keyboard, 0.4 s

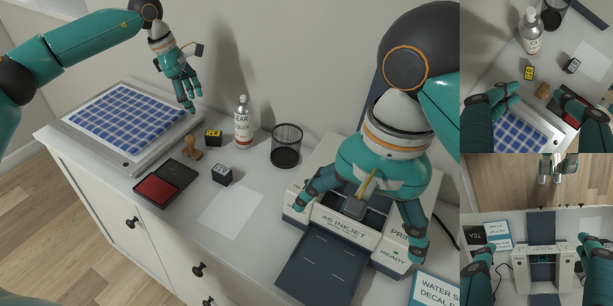R 146 349 216, 0 100 0, -81 0 58, 126, tips 0 -75 146, 12 74 147, -12 74 147. L -118 448 656, 30 95 -4, -3 -3 -100, 52, tips 0 35 146, 12 -34 146, -12 -34 146. Camera 1422, -4 70 71, 100 5 0

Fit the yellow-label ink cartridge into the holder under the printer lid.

L> d15 f42 w17 i1 e7 l2
